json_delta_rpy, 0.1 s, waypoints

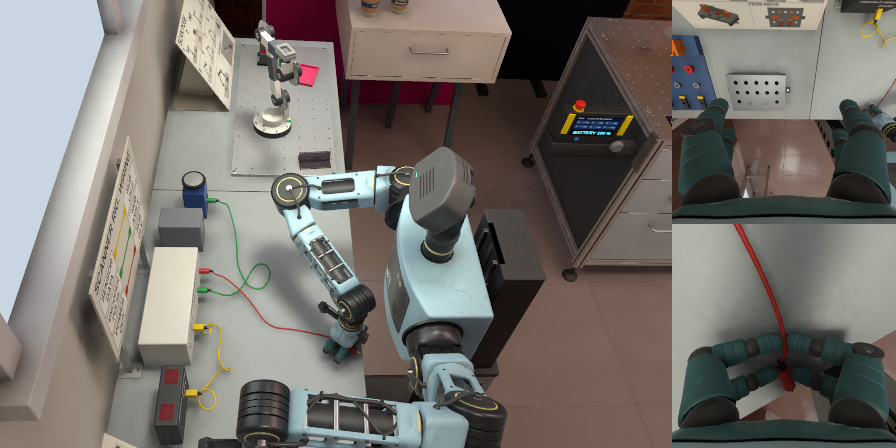R 208 2 -8, 4 -4 -100, -64 -77 0, 3, tips 19 -9 109, 19 10 110, -19 14 108, -19 -14 108. L 397 428 386, 0 0 -100, 0 -100 0, 112, tips 19 66 131, 19 -66 131, -19 -66 131, -19 66 131. Base. Camera 390 742 1358, -11 -64 -76, -99 6 9

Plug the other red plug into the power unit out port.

{"right": {"position": {"x": 0.3, "y": -1.2, "z": -1.3}, "rotation": {"roll": -0.5, "pitch": -0.3, "yaw": 0.6}, "grip": 0.00, "thumb": {"thumb_x": 0.0, "thumb_y": 4.9, "thumb_z": 0.1}, "index": {"index_x": 0.0, "index_y": -5.5, "index_z": -0.5}, "middle": {"middle_x": 0.0, "middle_y": 1.8, "middle_z": 1.5}, "ring": {"ring_x": 0.0, "ring_y": -1.5, "ring_z": 1.5}}, "left": {"position": {"x": 0.2, "y": 0.1, "z": 0.0}, "rotation": {"roll": 0.1, "pitch": 0.0, "yaw": 0.0}}, "base": {"forward": -0.1, "left": -0.1, "turn_left": 0.0}}
